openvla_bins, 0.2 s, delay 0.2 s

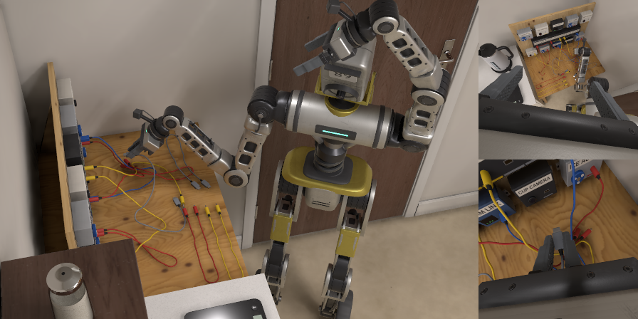R -353 -25 2135, -70 51 50, -2 -72 70, 16. L 155 -238 1519, -76 34 55, 29 -58 76, 110. Base. Camera 1646, 5 -70 -71

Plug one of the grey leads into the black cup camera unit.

101 143 140 129 119 121 1 128 128 128 128 128 128 255 128 128 128
